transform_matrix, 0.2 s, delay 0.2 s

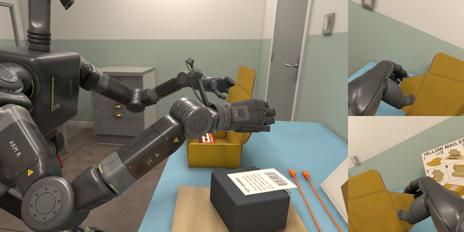R 687 -141 174, 37 84 -40, 92 -26 30, 37, tips 15 20 125, 21 72 125, 4 73 125, -12 73 122, -28 72 109. L 684 148 170, 37 -84 -41, -92 -26 -30, 39, tips 15 -19 125, 21 -73 126, 4 -72 126, -13 -74 121, -28 -77 109. Base. Camera 508 -766 356, -4 96 -29, 100 4 0
right matrix: -0.150 0.918 0.368 0.687 0.481 -0.258 0.838 -0.141 0.864 0.303 -0.402 0.174; gripper: 0.037; thumb: 0.015 0.020 0.125; index: 0.021 0.072 0.125; middle: 0.004 0.073 0.125; ring: -0.012 0.073 0.122; little: -0.028 0.072 0.109
left matrix: -0.145 -0.918 0.369 0.684 -0.485 -0.260 -0.835 0.148 0.862 -0.300 -0.407 0.170; gripper: 0.039; thumb: 0.015 -0.019 0.125; index: 0.021 -0.073 0.126; middle: 0.004 -0.072 0.126; ring: -0.013 -0.074 0.121; little: -0.028 -0.077 0.109
base: 0.000 0.000 0.000

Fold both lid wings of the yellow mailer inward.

right matrix: -0.150 0.918 0.368 0.687 0.481 -0.258 0.838 -0.141 0.864 0.302 -0.402 0.174; gripper: 0.023; thumb: 0.015 0.028 0.125; index: 0.021 0.064 0.125; middle: 0.004 0.067 0.125; ring: -0.012 0.064 0.122; little: -0.028 0.064 0.109
left matrix: -0.145 -0.917 0.372 0.684 -0.485 -0.262 -0.834 0.148 0.862 -0.301 -0.407 0.170; gripper: 0.023; thumb: 0.015 -0.026 0.125; index: 0.021 -0.063 0.126; middle: 0.004 -0.063 0.126; ring: -0.013 -0.065 0.121; little: -0.028 -0.070 0.109
